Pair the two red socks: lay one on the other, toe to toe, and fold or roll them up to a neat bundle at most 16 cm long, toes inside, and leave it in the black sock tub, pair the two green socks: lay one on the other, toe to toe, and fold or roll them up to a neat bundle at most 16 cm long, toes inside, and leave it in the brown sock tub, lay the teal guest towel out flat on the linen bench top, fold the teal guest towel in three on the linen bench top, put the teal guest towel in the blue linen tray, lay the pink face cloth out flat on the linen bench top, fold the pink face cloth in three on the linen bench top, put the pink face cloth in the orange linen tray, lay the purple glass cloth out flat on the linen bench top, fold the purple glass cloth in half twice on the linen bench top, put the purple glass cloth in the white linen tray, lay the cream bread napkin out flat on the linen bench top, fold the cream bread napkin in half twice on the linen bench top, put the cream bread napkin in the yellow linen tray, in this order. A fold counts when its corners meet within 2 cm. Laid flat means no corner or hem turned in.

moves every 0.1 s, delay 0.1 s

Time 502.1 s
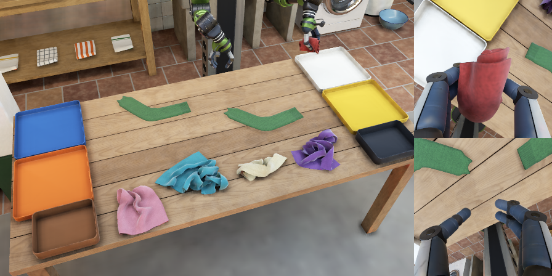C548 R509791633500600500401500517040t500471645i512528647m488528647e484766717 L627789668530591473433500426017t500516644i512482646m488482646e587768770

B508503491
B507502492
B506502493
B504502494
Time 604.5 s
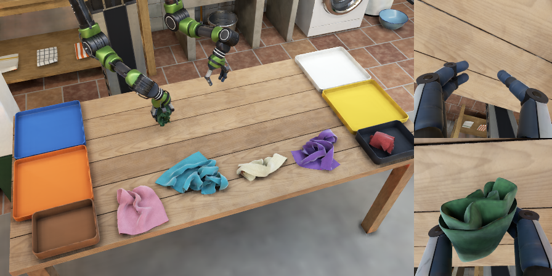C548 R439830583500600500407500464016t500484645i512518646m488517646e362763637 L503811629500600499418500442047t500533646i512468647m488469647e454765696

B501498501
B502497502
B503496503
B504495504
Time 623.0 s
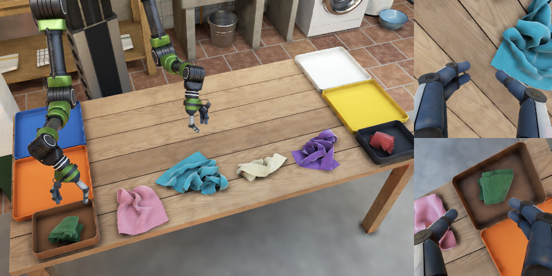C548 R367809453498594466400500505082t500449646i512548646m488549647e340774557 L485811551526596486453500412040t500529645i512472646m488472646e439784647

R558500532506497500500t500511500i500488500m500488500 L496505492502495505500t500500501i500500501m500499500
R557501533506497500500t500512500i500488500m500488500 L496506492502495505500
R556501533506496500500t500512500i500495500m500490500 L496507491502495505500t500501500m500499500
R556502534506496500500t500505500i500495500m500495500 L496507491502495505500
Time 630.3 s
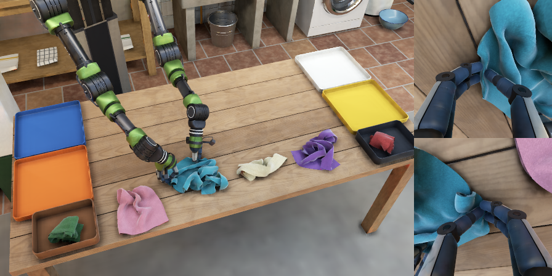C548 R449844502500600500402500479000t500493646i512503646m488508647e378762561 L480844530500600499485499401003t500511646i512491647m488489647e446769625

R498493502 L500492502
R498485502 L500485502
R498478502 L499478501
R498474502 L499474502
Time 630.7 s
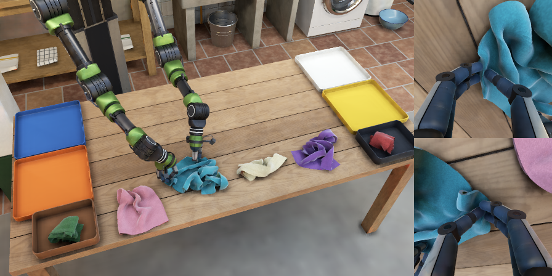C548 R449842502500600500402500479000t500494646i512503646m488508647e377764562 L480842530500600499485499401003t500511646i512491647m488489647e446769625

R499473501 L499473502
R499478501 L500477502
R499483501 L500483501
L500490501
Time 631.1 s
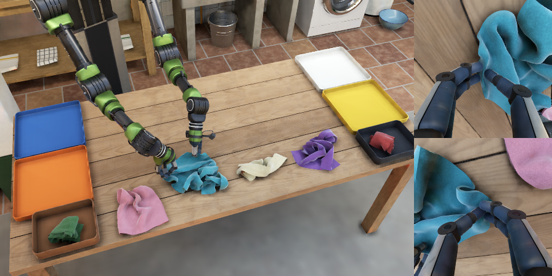C548 R449834502500600500402500480000t500494646i512503646m488508647e376766564 L480834531500600499485499401003t500511646i512491647m488489647e445771627

hold
hold
L499498501
hold
hold
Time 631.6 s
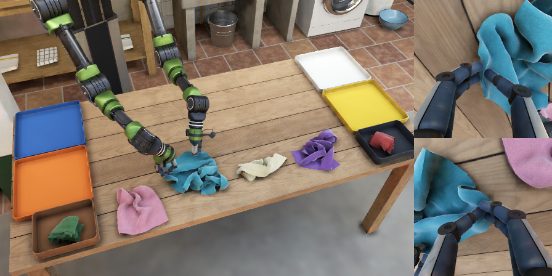C548 R449833502500600500402500480000t500494646i512503646m488508647e375767564 L480832531500600499485499401003t500511646i512491647m488489647e445771627

hold
R500498501
hold
L499499501
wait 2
R499491502499502499500 L500490501500501499500
R499481503498503499500 L501481502499503499500
R498469504498505498500 L502468502498504498500
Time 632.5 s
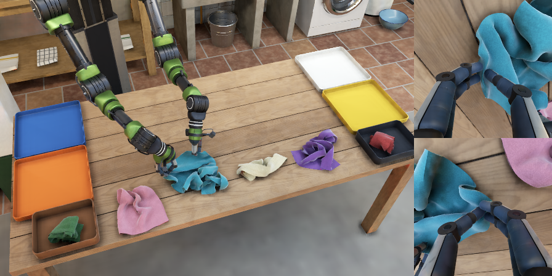C548 R449831502500600500402500481000t500494646i512503646m488508647e375767564 L480831530501600499484499401003t500511646i512491647m488489647e445771627

R498460506497506498500 L503460503497505498500
R499454506497506497500 L504454503497506497500
R499452507497507497500 L504452504497506497500
R500451506497507497500 L504450503497506497500
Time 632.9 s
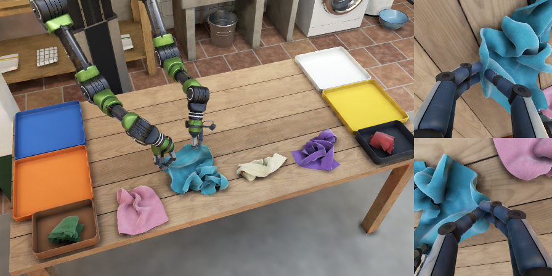C548 R449819503503600497401503487000t500494646i512503646m488508647e373771568 L481818531503600496478497402003t500511646i512491647m488489647e445772628

R499451507497507498500 L504450503497506497500
R500451507496505497500 L504450504497505497500
R500450507495503496500 L504450505496503497500
R500450507495502496500 L503450506495502496500
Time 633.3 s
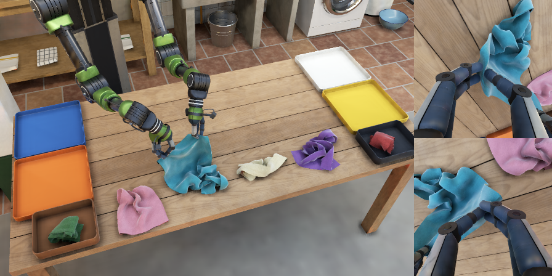C548 R449803505506600492400506493000t500495646i512503646m488508648e372772570 L483803532506599492472494404003t500511646i512491647m488489647e446771628

R500450508494501496500 L503450507494501495500
R501450508494500495500 L503450508494500495500
R501450508494500495500 L503450508494500495500
R502450508494500495500 L503451508494500495500
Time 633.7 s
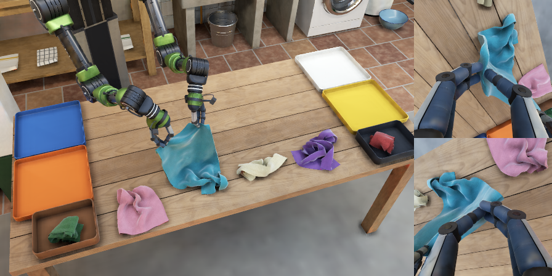C548 R449787507511598486401510494000t500496645i512503646m488508648e372773571 L484787533511598485471489405003t500511646i512491647m488489647e447771628

R502451508494500496500 L502451509494500495500
R502454508494500496500 L502454509494500496500
R502458508495500496500 L501457509495500496500
R501465506495500496500t500502499i500498499m500497499 L500465508496500497500
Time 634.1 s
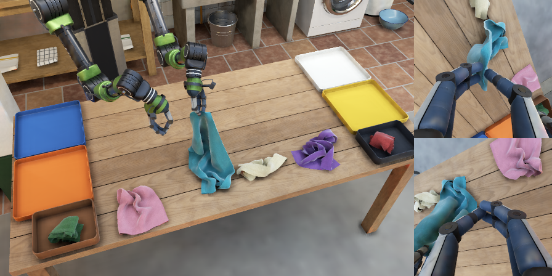C548 R450772509516596479401515493000t500497645i512503646m488504646e374771570 L485772536517596479470484406003t500511646i512491647m488489647e448770627

R501472504 L500472506497500497500
R500482503t500503499 L499483505
hold
L499496502
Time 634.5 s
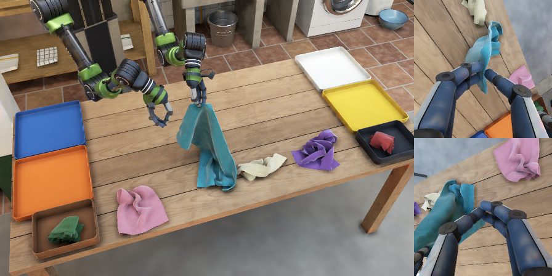C548 R451764510519595476402518492000t500496645i512504646m488504647e376770569 L485763537519595476470482406003t500511646i512491647m488490647e449769626

hold
Rt500503499i500498499m500497499
hold
Rt500502499
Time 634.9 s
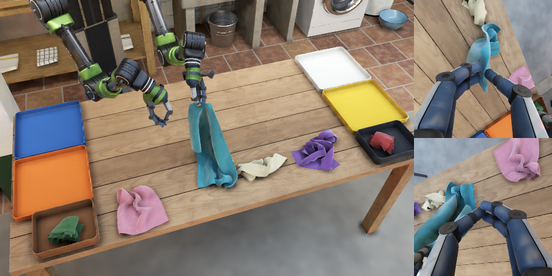C548 R451763510519595476402518492000t500496645i512504646m488504647e376769569 L485763537520595476470482406003t500511646i512491647m488490647e449769626

Rm500498499
hold
Rm500497499
Rt500503498
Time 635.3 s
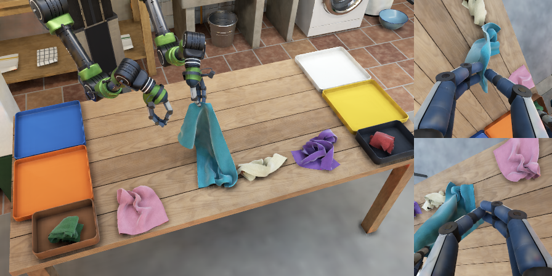C548 R451763510519595476402518492000t500496645i512504646m488505647e376769569 L485763537519595476470482406003t500511646i512491647m488490647e449769626

hold
Ri500497499
Rt500504498i500496499m500496498 L500499501499500500500
Rt500505498
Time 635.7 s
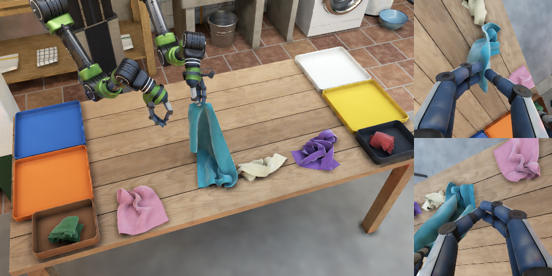C548 R451763510519595476402518492000t500496645i512504646m488504647e376769569 L485763537519595476470482406003t500511646i512491647m488490647e449769626

hold
Rt500504498 L499499501
Rt500503499i500497499m500497499
hold
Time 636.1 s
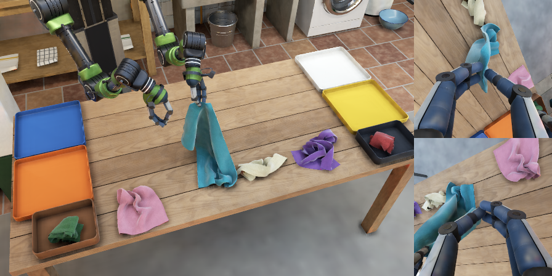C548 R451763510519595476402518492000t500496645i512504647m488504646e376769569 L485763537519595475470482406003t500511646i512491647m488490647e449769626

hold
Ri500498499m500498499
Rt500503499
hold
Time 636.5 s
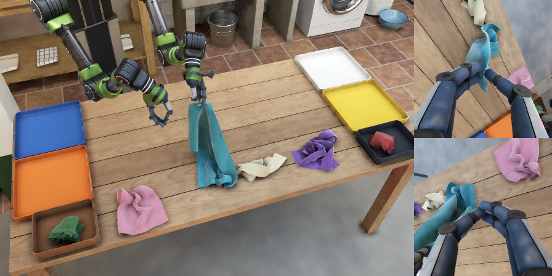C548 R451763510519595476402518492000t500496645i512504647m488504647e376769569 L485763537519595475470482406003t500511646i512491647m488490647e449769626

hold
Ri500498499
hold
hold
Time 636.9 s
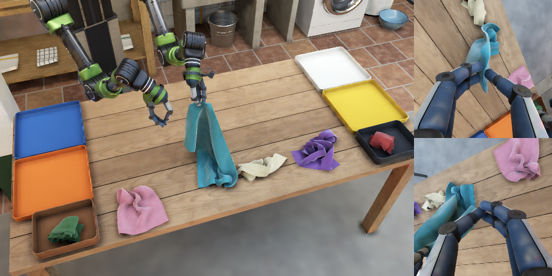C548 R451763510519595476402518492000t500496645i512504647m488504647e376769569 L485763537519595475470482406003t500511646i512491647m488490647e449769626

hold
hold
hold
hold
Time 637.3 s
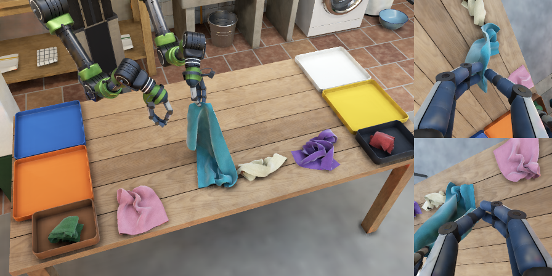C548 R451763510519595476402518492000t500496645i512504647m488504647e376769569 L485763537519595475470482406003t500511646i512491647m488490647e449769626

hold
hold
hold
hold
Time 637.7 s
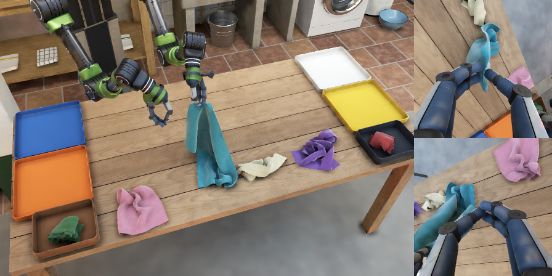C548 R451763510519595476402518492000t500496645i512504647m488504647e376769569 L485763537519595475470482406003t500511646i512491647m488490647e449769626

hold
hold
hold
hold
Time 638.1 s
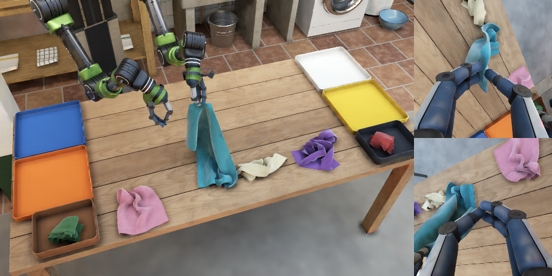C548 R451763510519595476402518492000t500496645i512504647m488504647e376769569 L485763537519595475470482406003t500511646i512491647m488490647e449769626

hold
hold
hold
hold
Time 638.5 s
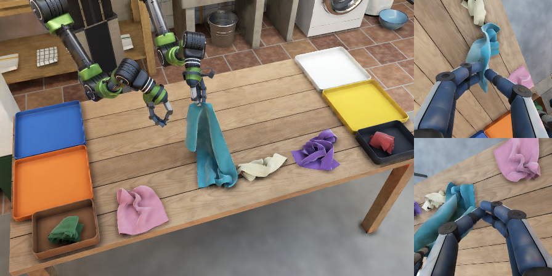C548 R451763510519595476402518492000t500496645i512504647m488504647e376769569 L485763537519595475470482406003t500511646i512491647m488490647e449769626

hold
hold
hold
hold
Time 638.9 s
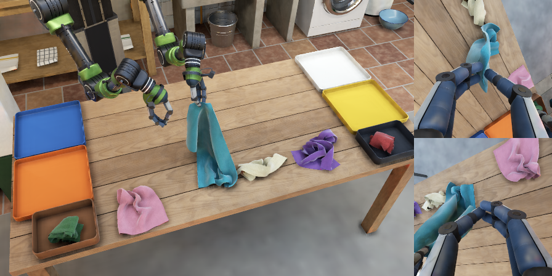C548 R451763510519595476402518492000t500496645i512504647m488504647e376769569 L485763537519595475470482406003t500511646i512491647m488490647e449769626

hold
hold
hold
hold
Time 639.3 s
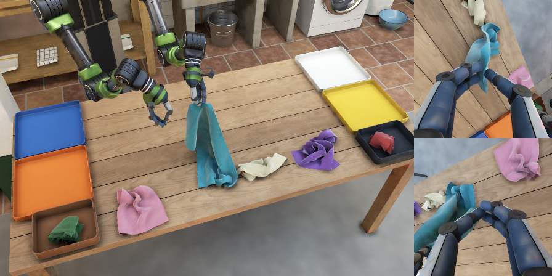C548 R451763510519595476402518492000t500496645i512504647m488504647e376769569 L485763537519595475470482406003t500511646i512491647m488490647e449769626

hold
hold
hold
hold
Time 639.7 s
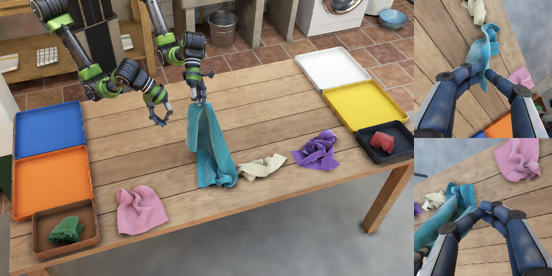C548 R451763510519595476402518492000t500496645i512504647m488504647e376769569 L485763537519595475470482406003t500511646i512491647m488490647e449769626

hold
hold
hold
hold
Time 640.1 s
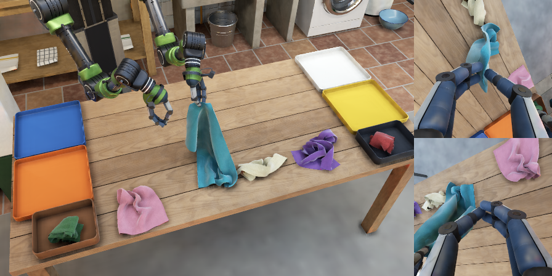C548 R451763510519595476402518492000t500496645i512504647m488504647e376769569 L485763537519595475470482406003t500511646i512491647m488490647e449769626

hold
hold
hold
hold
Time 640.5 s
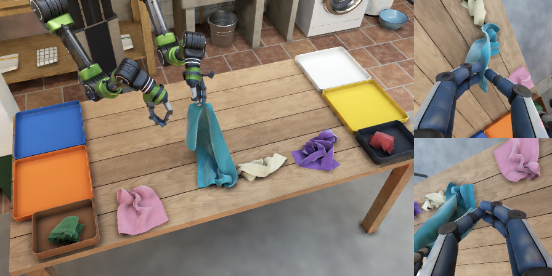C548 R451763510519595476402518492000t500496645i512504647m488504647e376769569 L485763537519595475470482406003t500511646i512491647m488490647e449769626

hold
hold
hold
hold
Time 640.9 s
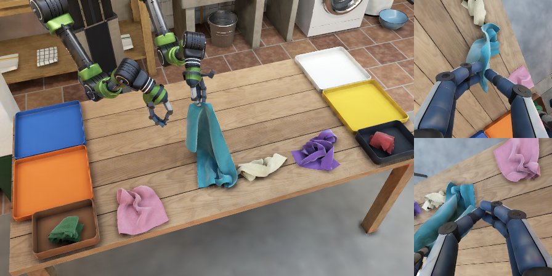C548 R451763510519595476402518492000t500496645i512504647m488504647e376769569 L485763537519595475470482406003t500511646i512491647m488490647e449769626

hold
hold
hold
hold
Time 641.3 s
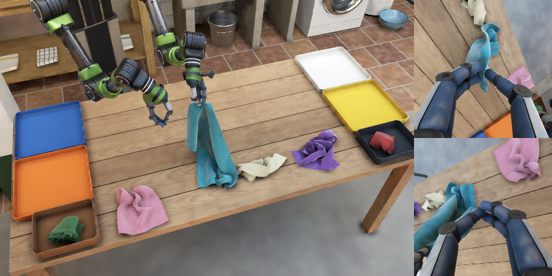C548 R451763510519595476402518492000t500496645i512504647m488504647e376769569 L485763537519595475470482406003t500511646i512491647m488490647e449769626

hold
hold
hold
hold
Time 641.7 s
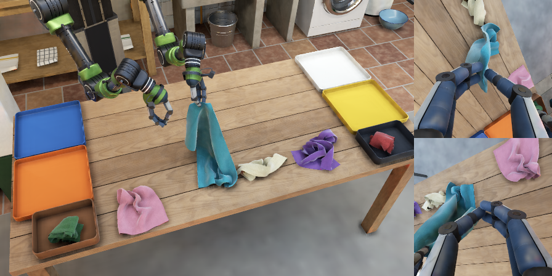C548 R451763510519595476402518492000t500496645i512504647m488504647e376769569 L485763537519595475470482406003t500511646i512491647m488490647e449769626

hold
hold
hold
hold
